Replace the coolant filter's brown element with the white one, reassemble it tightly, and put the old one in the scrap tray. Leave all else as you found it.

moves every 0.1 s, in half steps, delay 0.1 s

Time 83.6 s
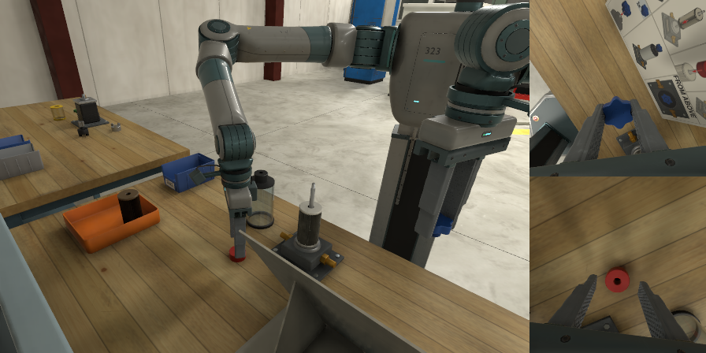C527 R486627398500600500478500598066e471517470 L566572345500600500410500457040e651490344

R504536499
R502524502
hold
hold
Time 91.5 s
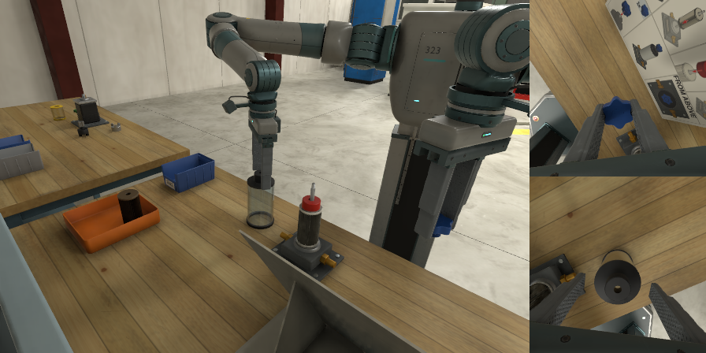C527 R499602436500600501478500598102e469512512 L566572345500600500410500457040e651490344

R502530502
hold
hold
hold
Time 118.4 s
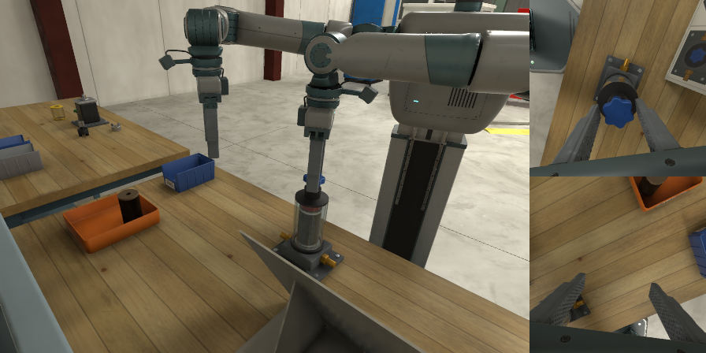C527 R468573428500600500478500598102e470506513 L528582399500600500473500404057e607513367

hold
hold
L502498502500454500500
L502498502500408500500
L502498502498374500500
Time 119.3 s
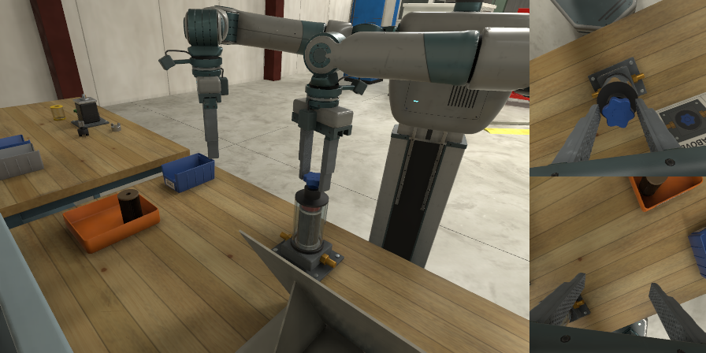C527 R468573428500600500478500598102e470506513 L529582400500600500569500428057e607511367

L502498500500360500500
L502498502500360502500
L502498502500360502500
L504498501500360500500
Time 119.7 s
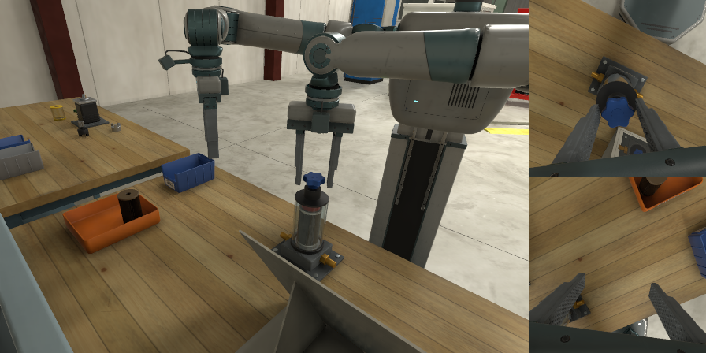C527 R468573428500600500478500598102e470506513 L528582400500600500600500503057e607510367

L504496499500360500500
L504496501500358500500e497484505
L502498502500358500500
L502498502500360500500
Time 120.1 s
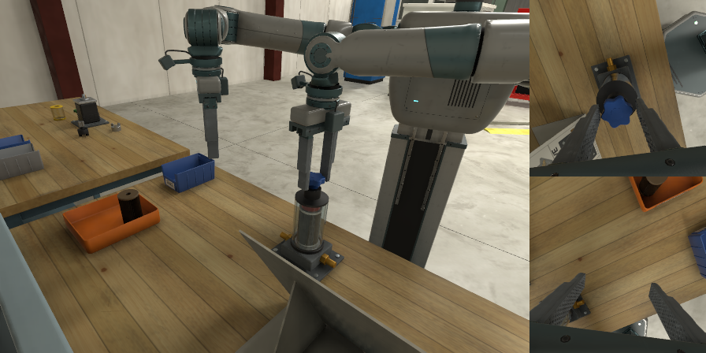C527 R468573428500600500478500598102e470505513 L528582399500600500564500577057e607507367

L502498502500360500500
L504498499500360500500
L504498499498360500500
L502498502498360500500
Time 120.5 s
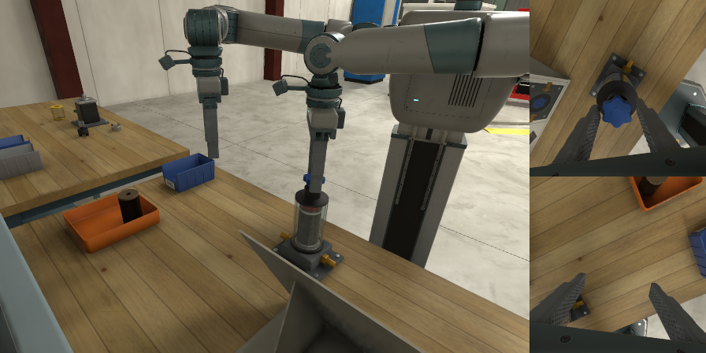C527 R468573428500600500478500598102e470505513 L528582399500600500486500599057e607505367

L503498504498358500500
L502498502500358500500
L504498499500360502500
L502498500500360502500
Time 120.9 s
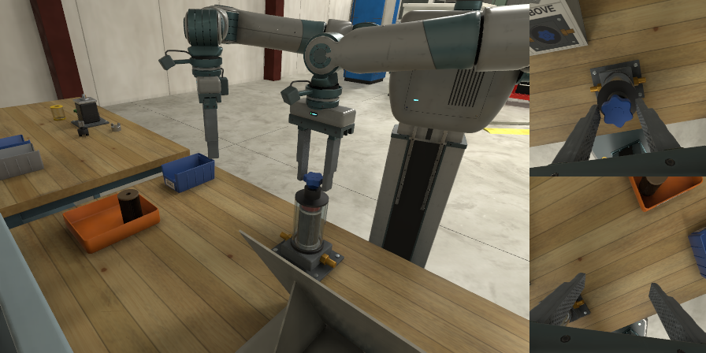C527 R468573428500600500478500598102e470505513 L528582399500600500417500556057e607502368

L504498501500362500500
L502498502500378500500
L502496502500402500500
L502496502500438500500
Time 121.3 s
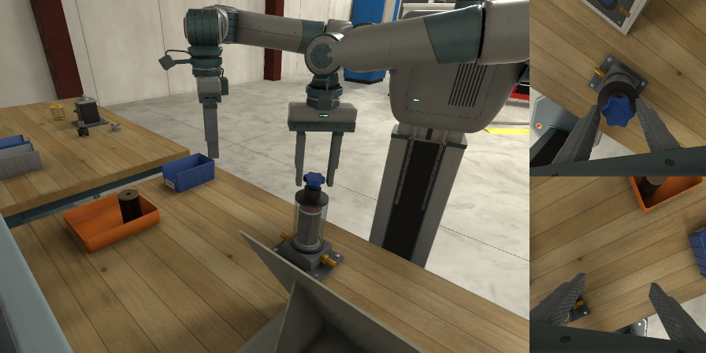C527 R468573428500600500478500598102e470505513 L528582399500600500401500486057e607499369

L504498501
hold
L504498501500498500460
L502498502500500500460
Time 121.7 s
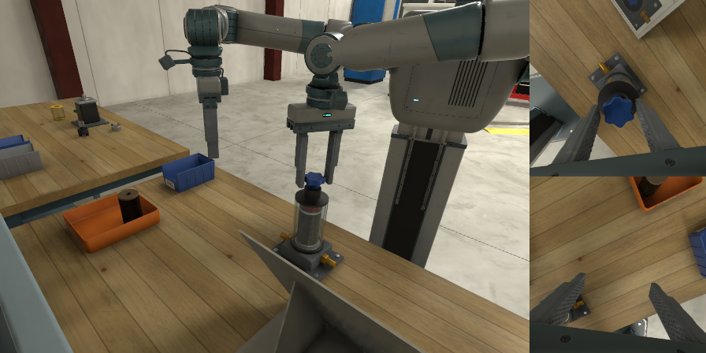C527 R468573428500600500478500598102e470505513 L528582399500600500404500473049e607499369

L502498502500500500460
L504498501500500500490
L504498501500508500490
L504498501500548500490
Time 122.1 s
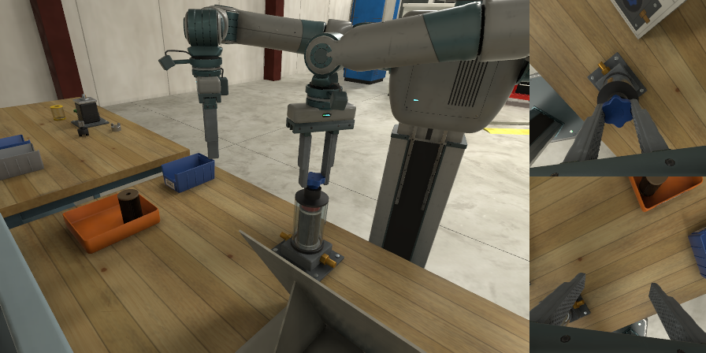C527 R468573428500600500478500598102e470505513 L528582399500600500404500474040e607499369

L504498501500592500500
L504498501500624500500
L504498501500636500500
L504498501500640500500
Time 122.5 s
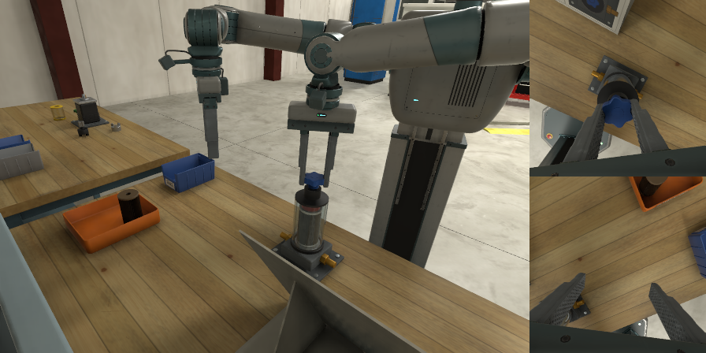C527 R468573428500600500478500598102e470505513 L528582399500600500406500535040e607501368

L504498501500640500500
L504498501500640500500
L504498501500640500500
L502498502500640500500
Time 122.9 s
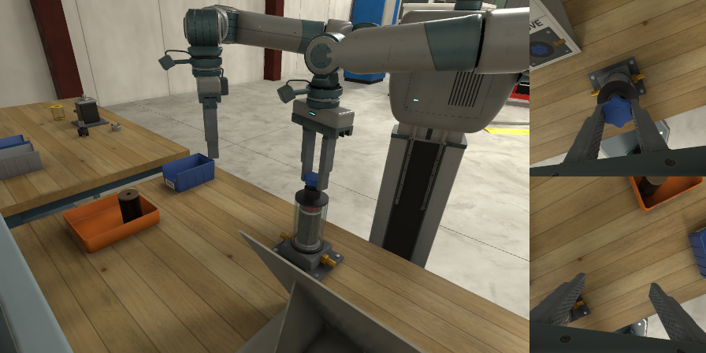C527 R468573428500600500478500598102e470505513 L528582399500600500463500593040e607505367

L502498502500642500500
L502498502500642500500
L503498504500642500500
L503498504500640500500
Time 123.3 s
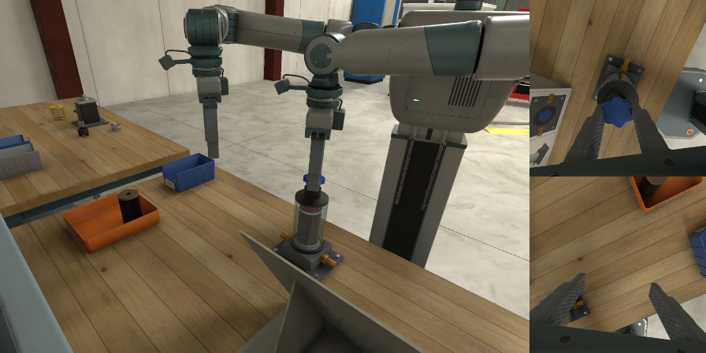C527 R468573428500600500478500598102e470505513 L528582399500600500544500590040e607507367

L503498504500640500500
L503498504500640500500
L503498504500642500500
L503498504500642500500
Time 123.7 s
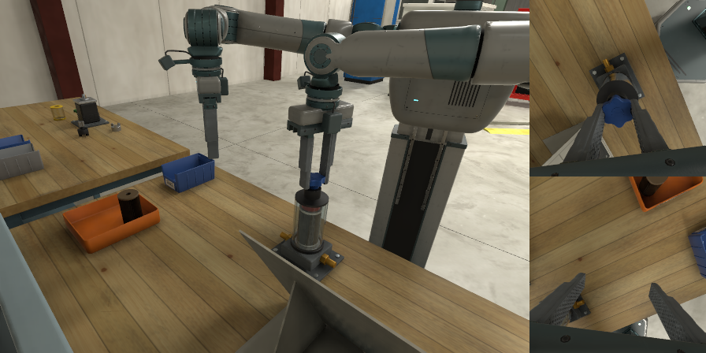C527 R468573428500600500478500598102e470505513 L528582399500600500596500528040e607509367

L505498503500642500500
L505498503500640500500
L505498505500640500500
L505498505500642500500
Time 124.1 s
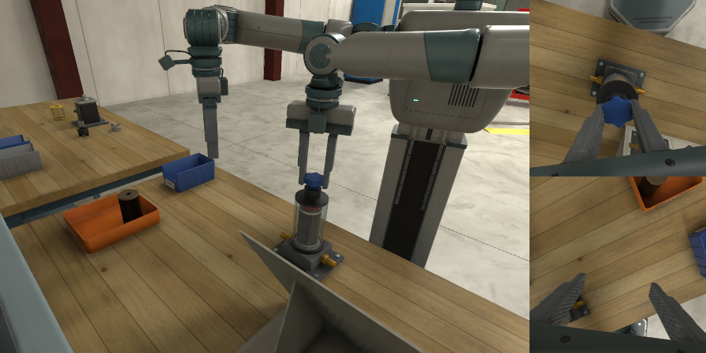C527 R468573428500600500478500598102e470505513 L528582399500600500585500447040e607511367

L505498505500642500500
L505498503500642500500
L505498503500636500500
L506498503500616500500
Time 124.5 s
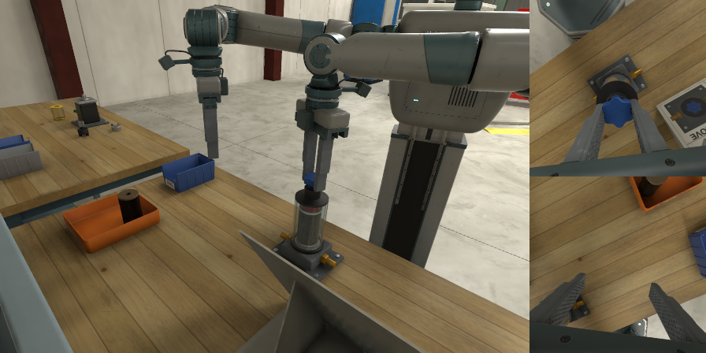C527 R468573428500600500478500598102e470505513 L528582399500600500518500402040e607512367

L506498503500590500500
L506498503500560500500
L506498503500536500517
hold
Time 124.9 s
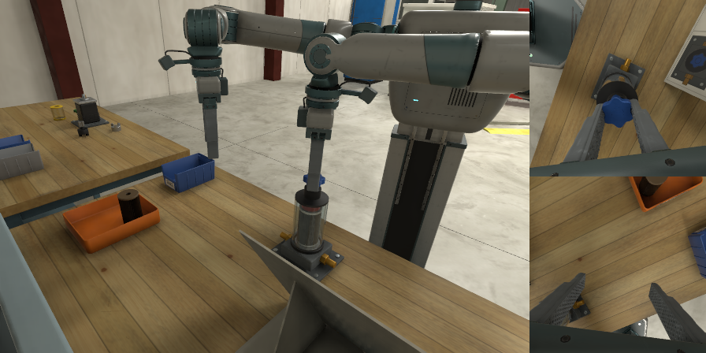C527 R468573428500600500478500598102e470505513 L528582399500600500475500403054e607512366

hold
L502498500
hold
hold
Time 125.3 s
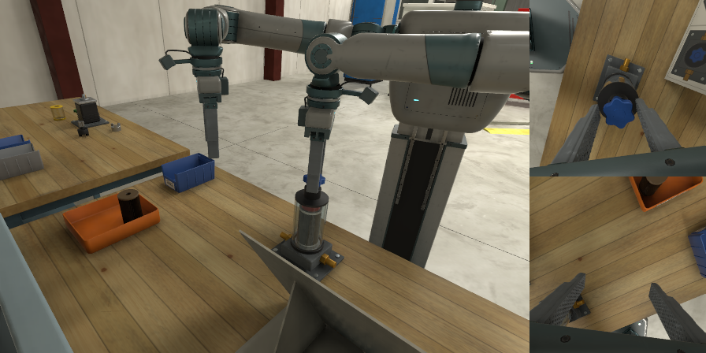C527 R468573428500600500478500598102e470505513 L529582399500600500473500404057e607513366

hold
hold
L502498502500454500500
L502498500500408500500
L502498500500372500500
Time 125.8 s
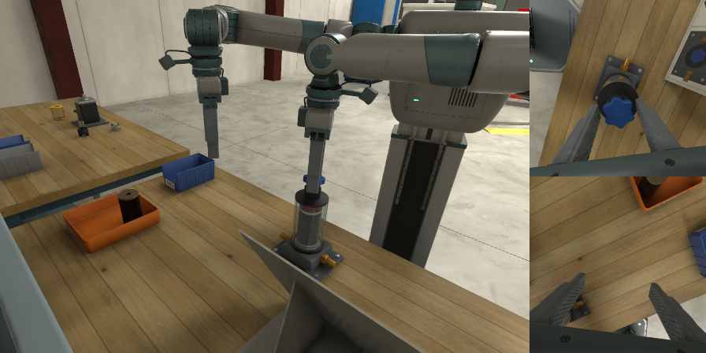C527 R468573428500600500478500598102e470505513 L529582399500600500486500401057e607512367

L502498500500362500500
L504498501500360500500
L504498501500360500500
L504498501500360500500
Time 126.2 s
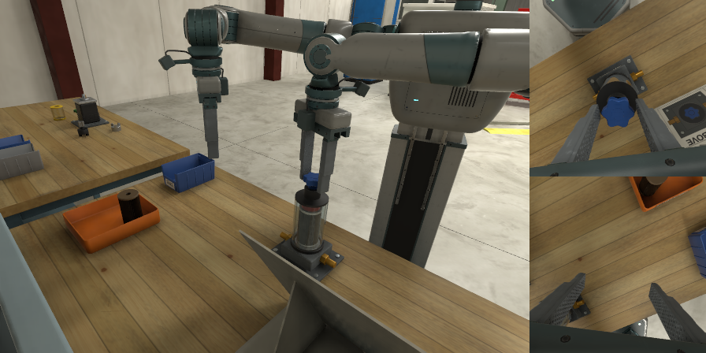C527 R468573428500600500478500598102e470505513 L528582399500600500562500421057e607511367

L504498501500360500500
L502498502500358500500
L502496502500358502500
L502496502500360502500
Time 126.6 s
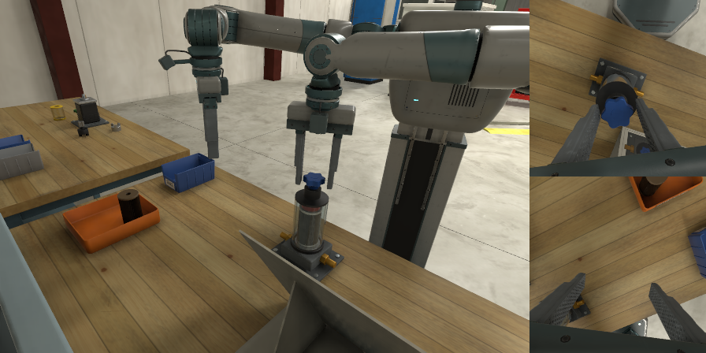C527 R468573428500600500478500598102e470505513 L528582399501600500600499493057e607510367

L504496501500360502500
L504498501500360500500
L504498499500358500500
L502498502500360500500e497486506
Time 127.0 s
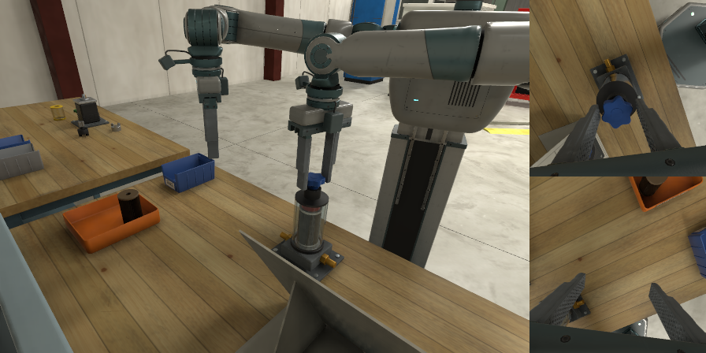C527 R468573428500600500478500598102e470505513 L528582400500600500572500569057e607508367

Re499496496 L502498502500360500500e497484506
L502498502500360500500
L502498502500358500500
L502498500500358500500
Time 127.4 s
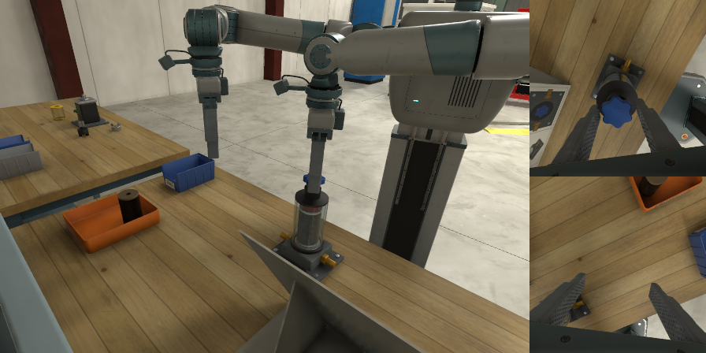C527 R468573428500600500478500598102e470505513 L528582399500600500497500600057e607505367

L502498502500360502500
L504498501500360500500
L504498501498360500500
L502498500498360500500
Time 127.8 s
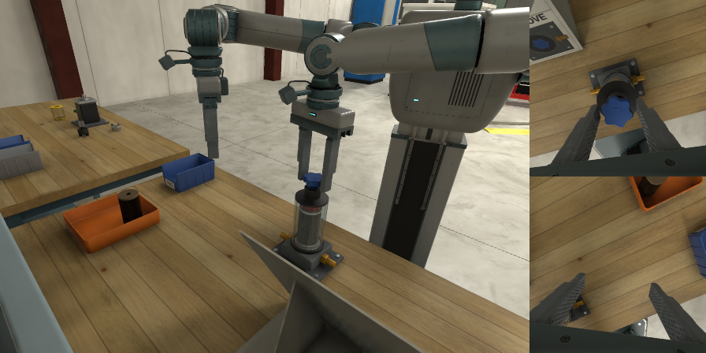C527 R468573428500600500478500598102e470505513 L528582399500600500423500564057e607503368

L502496502500362500500
L504498501500378500500
L504498499500400500500
L504498499500438500500
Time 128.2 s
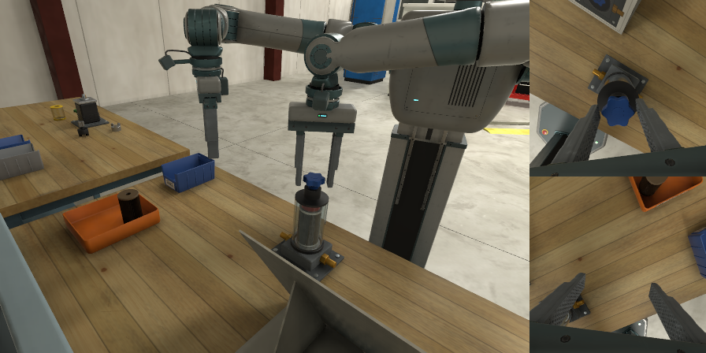C527 R468573428500600500478500598102e470505513 L528582399500600500400500492057e607500369

L504498501500470500500
L502498502500490500500
L502498502500498500460
L502498502500500500460
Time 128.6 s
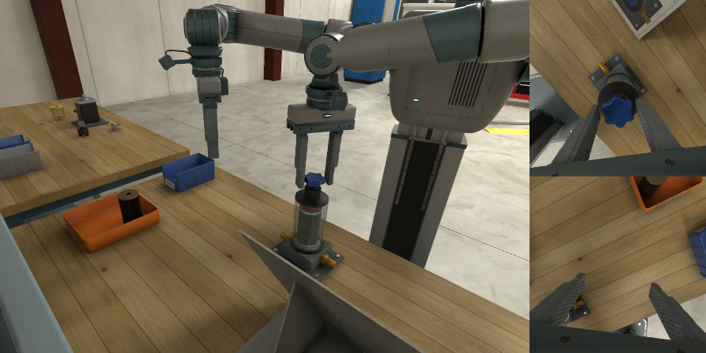C527 R468573428500600500478500598102e470505513 L528582399500600500404500472057e607499369

L504498501500500500460
L504498501500500500490
L504498501500508500490
L504498501500546500490
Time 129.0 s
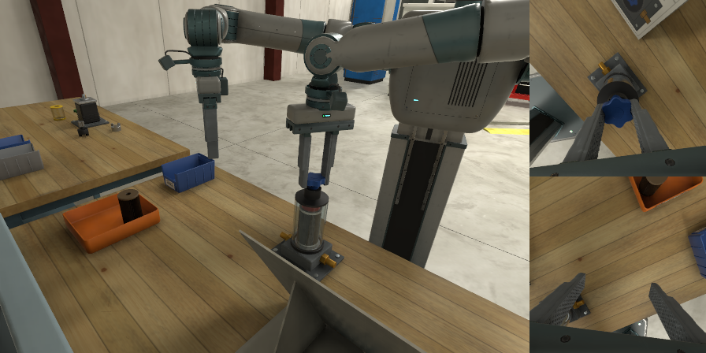C527 R468573428500600500478500598102e470505513 L528582399500600500404500472041e607499369

L504498501500592500500
L504498501500624500500
L504498501500636500500
L504498501500640500500
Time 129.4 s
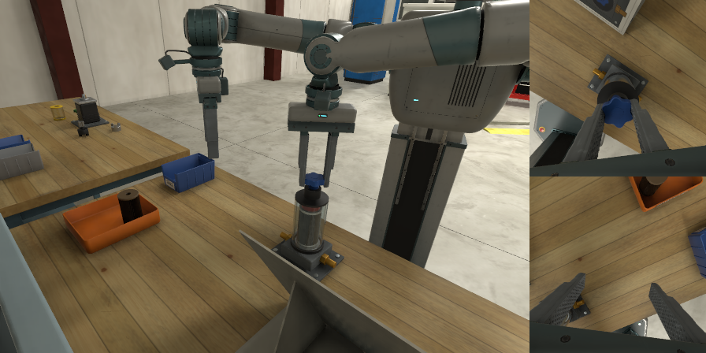C527 R468573428500600500478500598102e470505513 L528582399500600500403500524041e607502368

L504498501500640500500
L504498501500640500500
L504498501500640500500
L502498502500642500500
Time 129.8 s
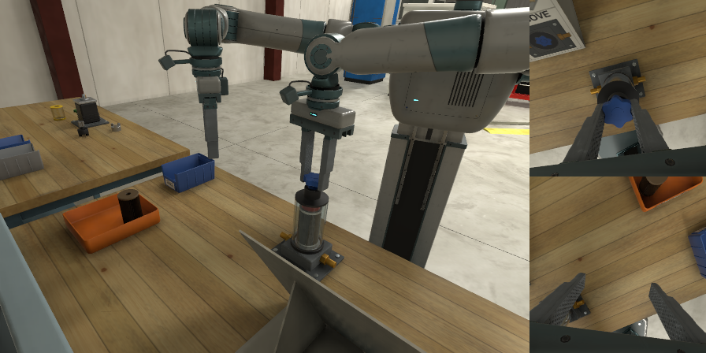C527 R468573428500600500478500598102e470505513 L528582399500600500453500588041e607505367

L502498502500642500500
L502498502500642500500
L502498502500640500500
L502498502500640500500
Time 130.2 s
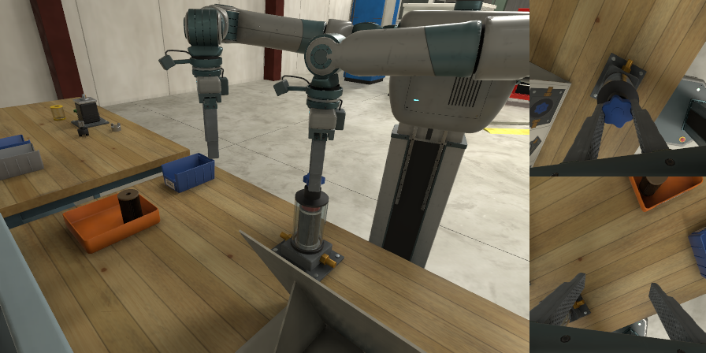C527 R468573428500600500478500598102e470505513 L528582399500600500534500594041e607507367

L505498503500640500500
L505498503500642500500
L505498503500642500500
L505498503500642500500
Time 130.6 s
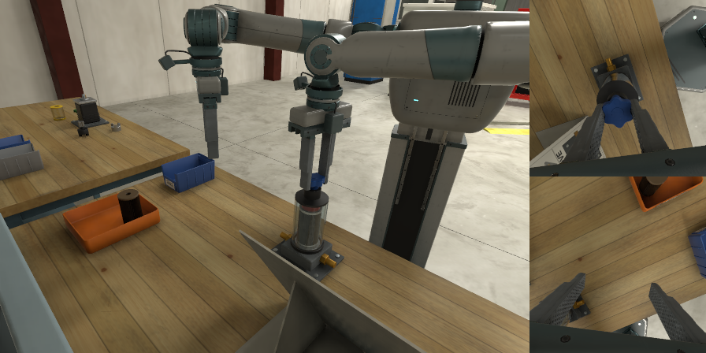C527 R468573428500600500478500598102e470505513 L528582399500600500593500538041e607509367

L505498503500640500500
L505498503500634500500
L505498503500628500500
L505498503500612500500
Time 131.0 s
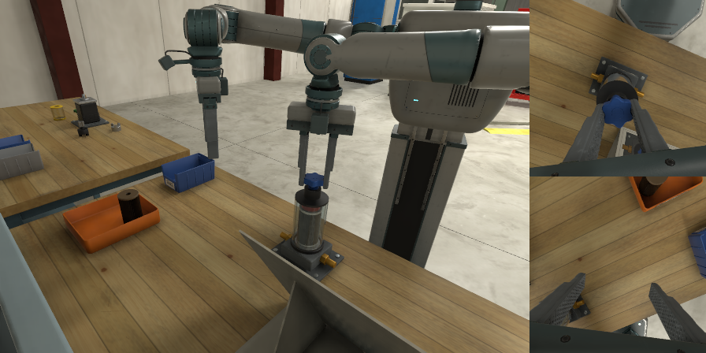C527 R468573428500600500478500598102e470505513 L528582399500600500591500459041e607511366

L505498503500596500500
L506498503500576500500
L506498503500560500500
L506498503500538500500
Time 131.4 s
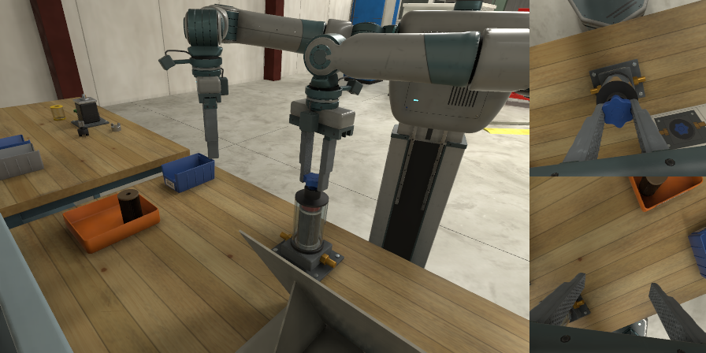C527 R468573428500600500478500598102e470505513 L528582399500600500558500419041e607512366

hold
hold
hold
hold
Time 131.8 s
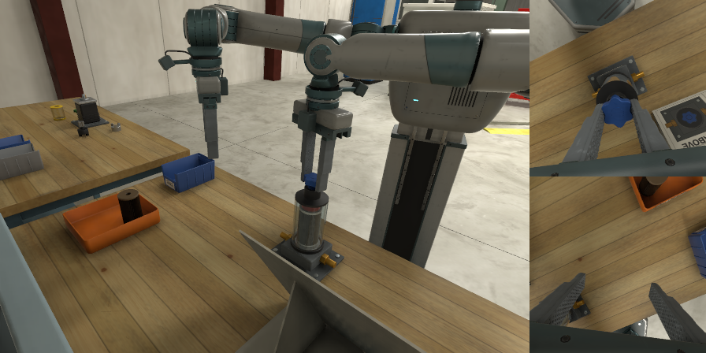C527 R468573428500600500478500598102e470505513 L528582399500600500550500414041e607512366

L506498503500508498521
hold
hold
L504498501500504500500
L502486500500502500538
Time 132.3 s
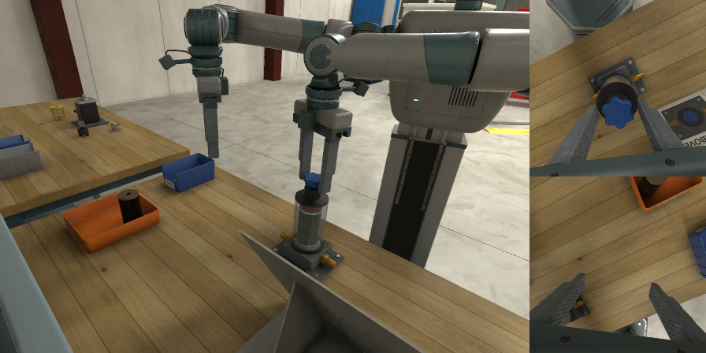C527 R468573428500600500478500598102e470505513 L529582399500600500548500412062e607512367

L502462500
L502432500
L504406501
L504392501
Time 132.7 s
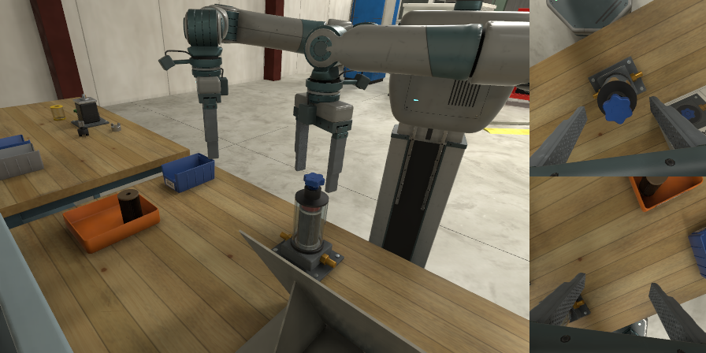C527 R468573428500600500478500598102e470505513 L528575399500600500547500412100e607506367

L506386501
L504394501
L502410502
L502436502
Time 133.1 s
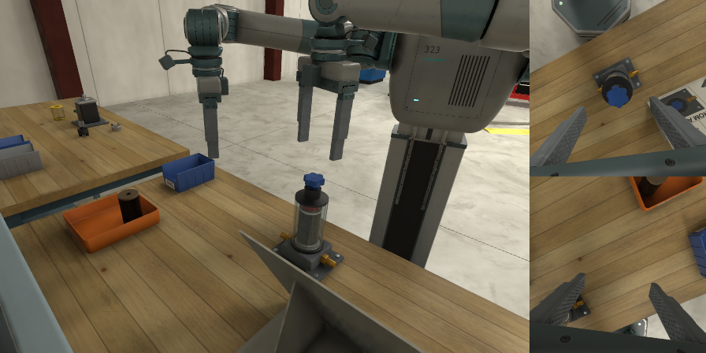C527 R468573428500600500478500598102e470505513 L529557399500600500547500412100e608496369

L502466502
hold
hold
hold
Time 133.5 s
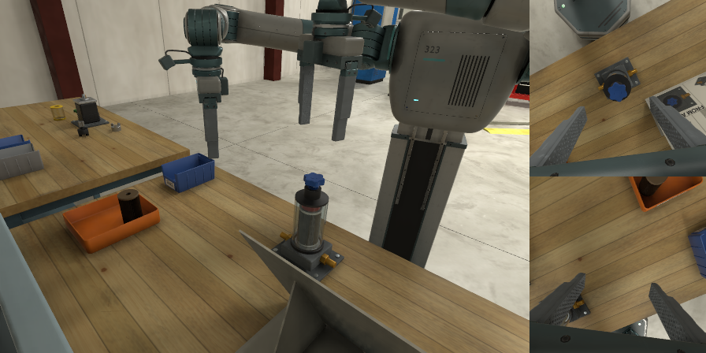C527 R468573428500600500478500598102e470505513 L529551399500600500547500412100e608494370

hold
hold
hold
hold
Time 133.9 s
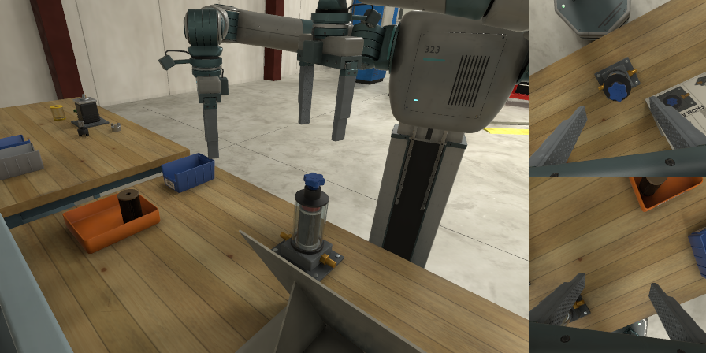C527 R468573428500600500478500598102e470505513 L529551399501600500547500412100e608494370

hold
hold
hold
hold
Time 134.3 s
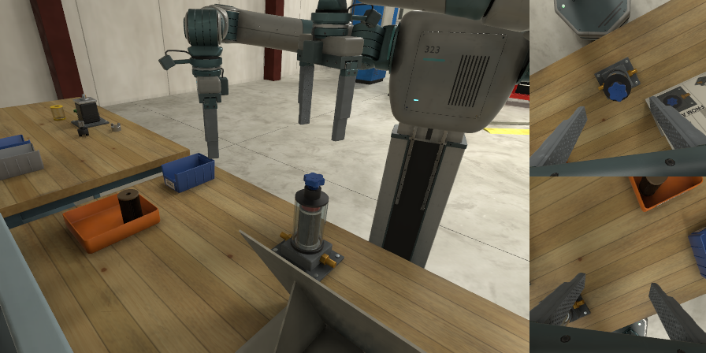C527 R468573428500600500478500598102e470505513 L529551399501600500547500412100e608494370

done
